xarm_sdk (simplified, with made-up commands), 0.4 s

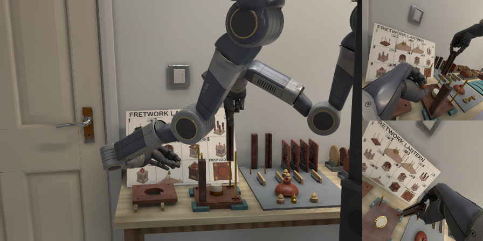R 489 -46 254, -1 -1 -100, 87 -50 -1, 8, tips 16 30 125, 16 62 126, 6 45 63, -10 43 56, -22 42 51. L 502 167 146, -36 -79 -49, -83 51 -22, 11, tips 15 -34 124, 21 -60 126, 4 -60 125, -12 -60 122, -28 -62 109. Base. Camera -661 887 581, 82 -53 -21, -54 -84 -3
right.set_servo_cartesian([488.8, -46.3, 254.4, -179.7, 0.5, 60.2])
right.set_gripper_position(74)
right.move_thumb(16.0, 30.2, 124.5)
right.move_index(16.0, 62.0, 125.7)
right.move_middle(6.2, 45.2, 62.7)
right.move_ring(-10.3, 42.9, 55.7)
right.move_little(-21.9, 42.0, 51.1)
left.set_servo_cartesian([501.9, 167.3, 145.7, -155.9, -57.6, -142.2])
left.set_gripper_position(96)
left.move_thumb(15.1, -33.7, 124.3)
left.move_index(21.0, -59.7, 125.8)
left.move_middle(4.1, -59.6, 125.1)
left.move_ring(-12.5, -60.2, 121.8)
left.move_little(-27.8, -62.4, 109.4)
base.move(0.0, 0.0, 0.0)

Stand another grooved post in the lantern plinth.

right.set_servo_cartesian([488.6, -45.5, 179.1, -179.8, 0.4, 60.1])
right.set_gripper_position(0)
right.move_thumb(18.9, 54.2, 116.4)
right.move_index(19.4, 38.9, 116.7)
right.move_middle(6.2, 45.3, 62.6)
right.move_ring(-10.6, 42.4, 56.2)
right.move_little(-21.5, 42.0, 51.1)
left.set_servo_cartesian([501.7, 167.3, 145.8, -156.0, -57.6, -142.1])
left.set_gripper_position(93)
left.move_thumb(15.2, -33.8, 124.3)
left.move_index(21.0, -59.6, 125.8)
left.move_middle(4.1, -59.2, 125.6)
base.move(-0.1, 0.0, 0.0)
